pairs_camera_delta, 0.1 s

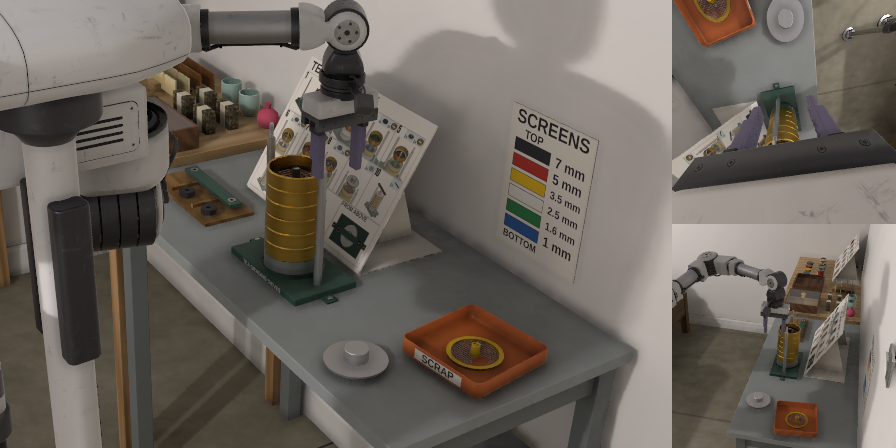R 1 -91 1642, -6 89 46, -81 23 -54, 61. Base. Camera 959, 5 -89 -46

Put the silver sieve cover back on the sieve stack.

position x=+15 y=+41 z=-28 rotation rx=-0.4 ry=+0.0 rz=+0.0 | base forward=+0 left=+0 turn_left=+0.0
